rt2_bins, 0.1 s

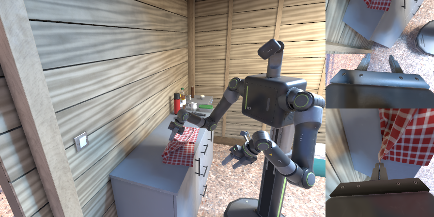R 593 -321 170, 42 -17 -89, -74 50 -44, 2. L 497 177 250, 32 -49 -81, -85 21 -47, 55. Camera 1047 769 830, -33 -88 -34, -93 37 -6

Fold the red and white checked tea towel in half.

0 121 138 122 129 128 127 254 128 128 128 128 128 128 128
